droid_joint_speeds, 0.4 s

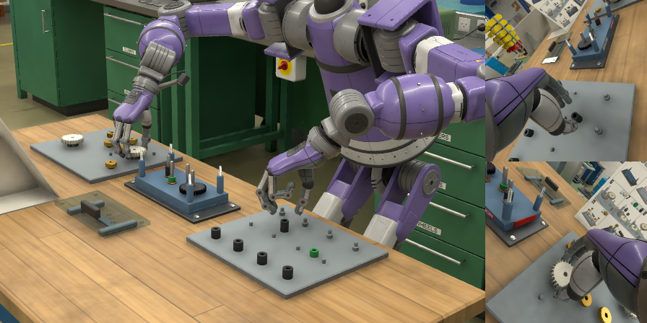R joints 97 74 -81 125 52 -55 46, 479 -235 35, 1 0 -100, 96 27 1, 49, tips 15 13 125, 24 77 126, 6 77 125, -10 42 56. L joints 92 82 -71 114 95 -48 -18, 467 281 63, 2 -3 -100, -71 71 -3, 32, tips 15 -23 125, 23 -69 125, 6 -71 125, -10 -40 66. Torso joints 403. Base. Camera 1408 1310 662, -59 -73 -34, -78 63 1

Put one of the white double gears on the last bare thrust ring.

[0.21, -0.03, 0.17, 0.08, 0.29, -0.31, -0.04, 0.65, 0.000, 0.000, 0.000, 0.000, 0.000, 0.000, 0.000, 0.000, 0.000, 0.000, 0.000, 0.000, 0.00, 0.00, 0.00, 0.00, 0.00, 0.00, 0.00, 0.67, 0.000, 0.000, 0.000, 0.000, 0.000, 0.000, 0.000, 0.000, 0.000, 0.000, 0.000, 0.000, 0.000, 0.000, 0.000, 0.000]
